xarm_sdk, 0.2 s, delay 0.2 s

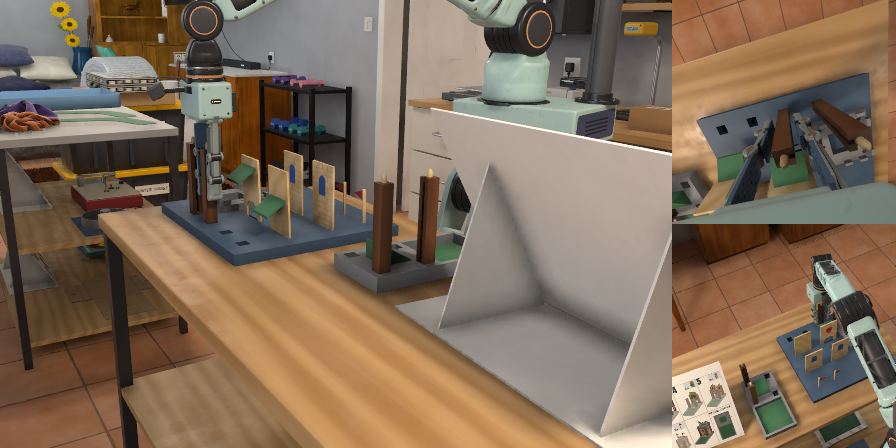R 623 -272 908, 0 0 -100, -29 -96 0, 34. Base. Camera 1335 655 1183, -72 -63 -29, -66 75 1
arm.set_servo_cartesian([622.8, -271.7, 908.2, -180.0, 0.1, -16.9])
arm.set_gripper_position(211)
base.move(0.0, 0.0, 0.0)

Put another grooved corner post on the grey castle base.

arm.set_servo_cartesian([622.7, -271.8, 908.9, -180.0, 0.0, -16.9])
arm.set_gripper_position(2)
base.move(-0.1, -0.2, 0.0)
